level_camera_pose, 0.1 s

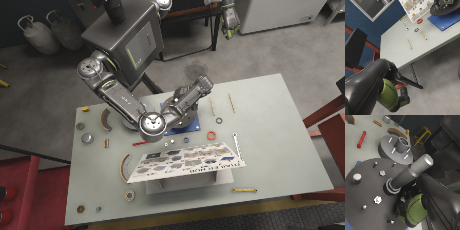R -43 839 424, 1 100 -1, -97 1 26, 6, tips 18 31 107, 19 62 107, 6 43 69, -10 40 61, -22 41 55. L 209 747 781, 1 100 0, -27 0 96, 8, tips 18 -30 106, 18 -63 108, 7 -43 74, -10 -40 66, -22 -39 60. Base. Camera 1761, -10 91 40, 99 11 0
R489710356501600499403501526006t500500500i500500500m500500500r500500500l500500500 L552687445501600500473500596008t500500500i500500500m500500500r500500500l500500500 B500500500

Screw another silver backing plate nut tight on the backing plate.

R489710356502600498401501486006t500500499i500499500 L552687445501600500473500596007i500501500l501500499
